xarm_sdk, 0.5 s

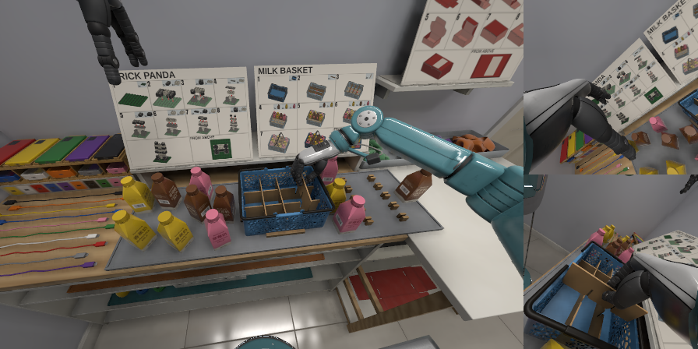R 504 -198 136, -8 20 -98, 16 97 18, 0, tips 13 40 123, 18 52 124, 5 53 125. L 542 148 442, 0 0 -100, -100 0 0, 96, tips 15 12 123, 21 -106 124, 4 -106 125. Camera 170 -14 514, 71 -13 -69, -18 -98 0
right.set_servo_cartesian([503.6, -197.7, 135.8, 169.4, -6.1, 171.8])
right.set_gripper_position(0)
right.move_thumb(13.3, 40.0, 122.9)
right.move_index(18.0, 51.5, 124.1)
right.move_middle(5.4, 52.7, 125.2)
left.set_servo_cartesian([542.4, 147.8, 441.7, 180.0, 0.0, -90.0])
left.set_gripper_position(850)
left.move_thumb(15.2, 12.0, 123.1)
left.move_index(21.2, -105.7, 124.2)
left.move_middle(4.1, -106.2, 125.3)

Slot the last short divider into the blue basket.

right.set_servo_cartesian([502.8, -196.6, 126.7, 169.5, -5.0, 171.8])
right.set_gripper_position(1)
right.move_thumb(17.9, 64.0, 111.9)
right.move_index(19.8, 35.3, 116.3)
right.move_middle(5.2, 41.6, 118.7)
